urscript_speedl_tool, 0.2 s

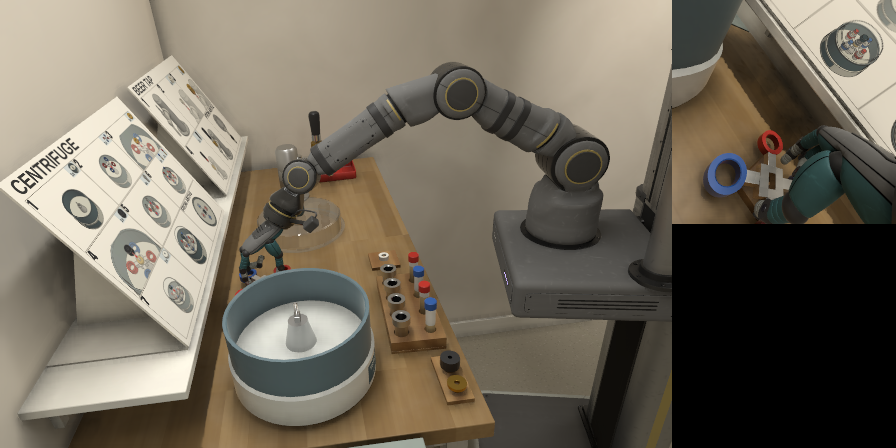R -190 525 788, 0 100 0, -95 0 -31, 32, tips 13 9 104, 13 70 105, 5 37 62. Base. Camera 563, -4 47 88, 100 9 0

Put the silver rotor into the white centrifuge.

speedl(in_tool([-0.001, 0.000, 0.024, 0.00, 0.00, 0.00]), a=5)
rq_move(153)
set_thumb([0.000, 0.000, 0.000])
set_index([0.000, 0.000, 0.000])
set_middle([0.000, 0.000, 0.000])
set_base([0.000, 0.000, 0.00])
